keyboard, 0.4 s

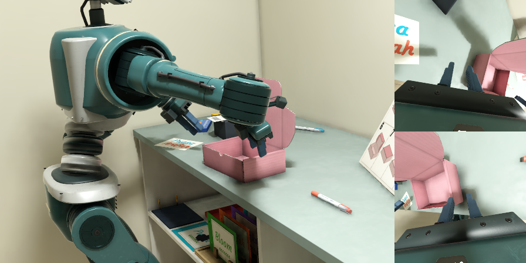R 129 426 1419, 16 83 53, 46 41 -79, 30. L -39 452 1777, 66 76 -3, 54 -49 -69, 30. Base. Camera 1338, -2 25 97, 100 8 0

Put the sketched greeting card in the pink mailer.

L> a43 f8 w33 k8 q7 l11
